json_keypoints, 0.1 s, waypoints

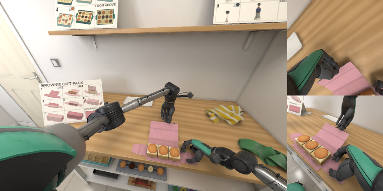R 415 -22 17, -22 40 -89, 79 60 7, 29, tips 17 24 124, 23 68 125, 7 69 124, -10 40 62, -22 40 56. L 547 107 72, -54 -15 -83, -79 -25 56, 0, tips 14 -42 124, 21 -50 125, 4 -51 126, -12 -47 122, -28 -49 109. Base. Head 28 30. Camera 98 42 536, 74 41 -53, 47 -88 -2
{"right": {"points": [440.9, -69.2, 124.4, 395.1, -36.5, 15.5, 434.3, -6.8, 19.1], "thumb": [16.6, 24.4, 123.6], "index": [23.5, 68.2, 125.3], "middle": [7.1, 69.3, 123.9], "ring": [-10.0, 40.3, 61.6], "little": [-21.6, 39.5, 55.8]}, "left": {"points": [611.9, 125.1, 171.7, 539.4, 104.2, 77.9, 555.2, 109.1, 66.7], "thumb": [13.9, -41.7, 124.1], "index": [21.4, -49.8, 125.3], "middle": [3.5, -51.3, 125.8], "ring": [-12.1, -47.2, 121.6], "little": [-27.8, -48.9, 109.3]}, "base": [0.0, 0.0, 0.000], "head": [0.488, 0.525]}

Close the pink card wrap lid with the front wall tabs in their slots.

{"right": {"points": [439.5, -69.8, 114.0, 394.3, -36.9, 5.3, 431.9, -8.8, 8.3], "thumb": [15.0, 27.1, 123.5], "index": [23.5, 68.6, 125.3], "middle": [6.6, 70.1, 125.3], "ring": [-10.1, 40.4, 62.1], "little": [-21.3, 39.2, 55.9]}, "left": {"points": [593.2, 119.1, 181.8, 526.8, 100.0, 83.2, 543.3, 105.2, 73.1], "thumb": [15.4, -47.4, 122.2], "index": [20.1, -45.0, 124.2], "middle": [4.0, -46.8, 124.2], "ring": [-12.1, -47.1, 121.6], "little": [-27.7, -48.8, 109.3]}, "base": [0.1, -0.2, 0.001], "head": [0.486, 0.524]}
